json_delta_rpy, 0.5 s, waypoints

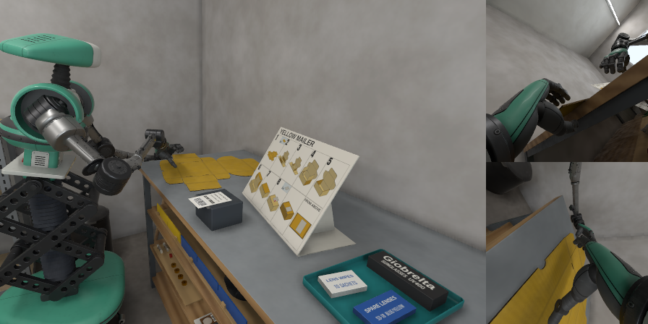R 484 30 808, 56 11 -82, -21 98 -1, 96, tips 15 -36 106, 21 129 107, 4 131 108, -13 131 105, -30 124 85. L 554 248 781, 47 -86 -21, -10 18 -98, 46, tips 15 -16 124, 21 -76 125, 4 -77 125, -13 -77 121, -27 -77 109. Base. Camera 309 -1291 1224, 37 88 -29, 93 -38 4

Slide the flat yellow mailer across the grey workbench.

{"right": {"thumb": {"thumb_x": -0.1, "thumb_y": -0.2, "thumb_z": -0.2}, "index": {"index_x": 0.1, "index_y": -0.3, "index_z": 0.0}, "middle": {"middle_x": 0.0, "middle_y": -0.4, "middle_z": -0.1}, "ring": {"ring_x": 0.1, "ring_y": -0.1, "ring_z": 0.0}, "little": {"little_x": 0.1, "little_y": 0.1, "little_z": -0.8}}, "left": {"grip": 0.31, "thumb": {"thumb_x": 0.0, "thumb_y": -7.5, "thumb_z": 0.0}, "index": {"index_x": 0.0, "index_y": 9.7, "index_z": 0.0}, "middle": {"middle_x": 0.0, "middle_y": 9.7, "middle_z": 0.0}, "ring": {"ring_x": 0.0, "ring_y": 9.7, "ring_z": 0.0}, "little": {"little_x": -0.1, "little_y": 10.1, "little_z": 0.0}}, "base": {"forward": 0.0, "left": 0.2, "turn_left": 0.0}}
